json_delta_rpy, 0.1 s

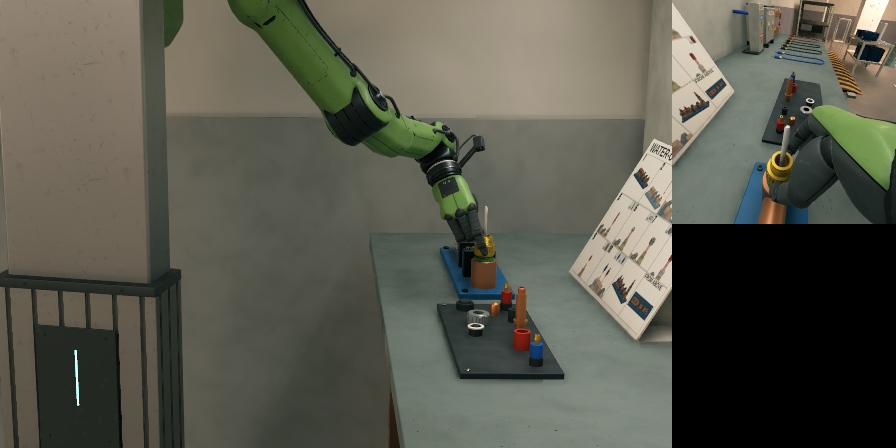R 315 -571 88, 4 -45 -89, -100 -9 1, 18, tips 13 24 124, 14 70 125, 7 44 64, -10 42 57. Base. Camera -1668 -724 560, 95 20 -22, 21 -98 1

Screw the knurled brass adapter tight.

{"arm": {"position": {"x": 0.5, "y": 0.0, "z": 0.6}, "rotation": {"roll": 0.3, "pitch": -0.2, "yaw": 2.6}, "grip": 0.21, "thumb": {"thumb_x": -0.1, "thumb_y": -1.8, "thumb_z": -0.1}, "index": {"index_x": -1.1, "index_y": 2.0, "index_z": 0.1}}}
